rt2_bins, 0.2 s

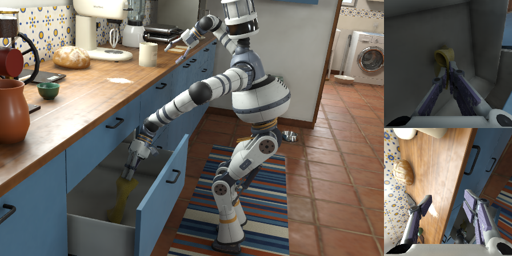R 415 -26 1021, 65 17 -74, -72 -19 -67, 70. L 418 561 618, 20 55 -81, 28 76 59, 5. Camera -55 1882 1363, 16 -92 -35, -97 -20 9

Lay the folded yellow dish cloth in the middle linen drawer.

0 128 128 128 128 128 128 106 127 102 111 126 129 128 252
